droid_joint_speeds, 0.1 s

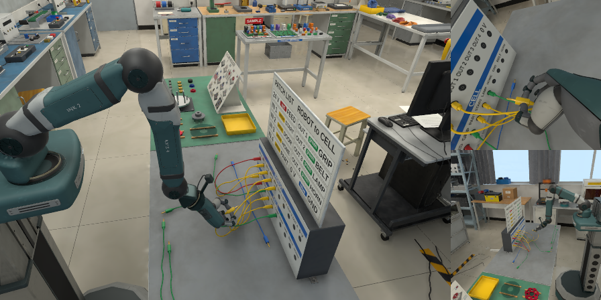R joints 12 58 121 -41 108, 579 -86 142, 78 41 -47, 5 -79 -61, 2, tips 18 34 106, 23 56 108, 7 45 63. Torso joints 822. Base. Camera 333 -722 889, 27 77 -58, 95 -32 1

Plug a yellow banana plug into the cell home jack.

[0.05, 0.35, -0.86, 0.66, 0.12, 1.00, 0.000, 0.000, 0.000, 0.000, 0.000, 0.000, 0.000, 0.000, 0.000, 0.000, 0.000, 0.000, 0.00]
